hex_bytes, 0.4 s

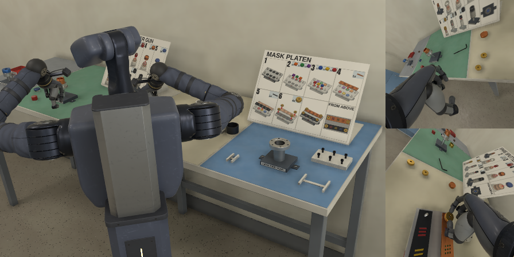R -227 731 1632, 0 100 0, -52 0 85, 9, tips 13 30 107, 19 63 108, 6 45 63, -10 43 56, -22 42 51. L -579 664 1564, 0 100 0, 0 0 -100, 26, tips 16 -18 107, 16 -76 108, 6 -43 74, -10 -40 66, -21 -39 59. Base. Camera 785, -2 45 89, 100 5 0

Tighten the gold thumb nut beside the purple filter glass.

7FF7FA7FF7FC8039A7FFF800800800800800800800800800800800800800800800800800800800800800B88800800800800800800800800800800800800800800800800800800
